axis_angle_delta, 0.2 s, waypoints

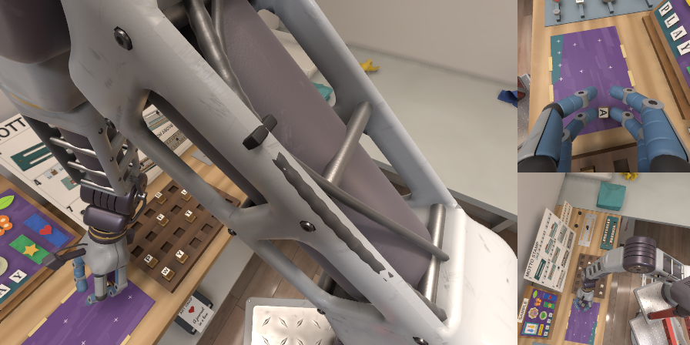R 388 530 34, -45 36 -82, 63 78 0, 17, tips 18 -16 146, 18 16 146, -18 17 146, -18 -17 146. Base. Head 2 52. Camera 278 193 578, 61 2 -79, 4 -100 0

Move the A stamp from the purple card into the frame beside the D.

position: 0.0 -0.1 0.1; gripper: 0.9; thumb: 0.0 0.4 0.0; index: 0.0 -0.5 0.0; middle: 0.0 -0.4 0.0; ring: 0.0 0.4 0.0
base: 0.0 0.0 0.0
head: 0.1 0.0
